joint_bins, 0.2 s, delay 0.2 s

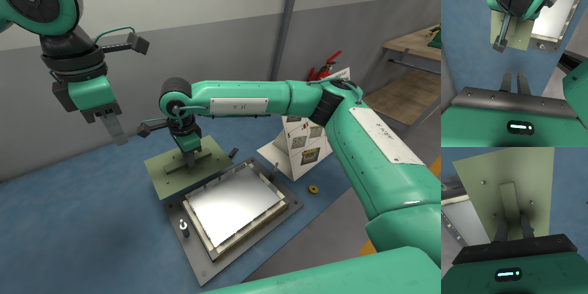R joints 91 17 -85 105 -89 94 -24, 498 21 991, 1 0 -100, 93 37 1, 27. L joints 133 40 -104 119 126 -88 8, 423 137 1172, 0 0 -100, -92 -40 0, 13. Torso joints 606. Base. Head -10 45. Camera 136 -13 1399, 69 -12 -71, -17 -98 0

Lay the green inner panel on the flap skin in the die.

130 151 130 159 135 127 136 2 128 128 128 128 128 127 128 31 127 128 128 128 128 128
